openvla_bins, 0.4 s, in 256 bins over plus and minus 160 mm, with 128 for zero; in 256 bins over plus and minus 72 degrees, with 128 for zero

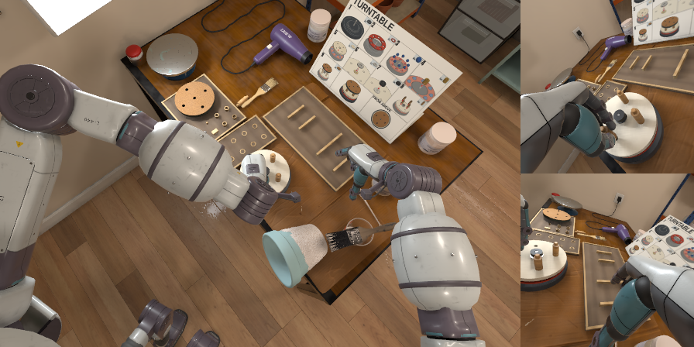R 262 0 877, -16 37 91, -21 -92 34, 85, tips 21 -14 152, 21 130 153, 9 54 93. L -10 22 886, 0 33 94, 16 93 -33, 6, tips 22 -44 153, 34 -69 154, 8 -72 154. Base. Camera 1695, -1 -34 -94

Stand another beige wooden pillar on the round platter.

128 128 128 128 128 128 182 128 128 128 128 128 128 128 128 128 128 129 130 129 128 128 0 128 128 128 128 128 128 128 128 128 128 128 128
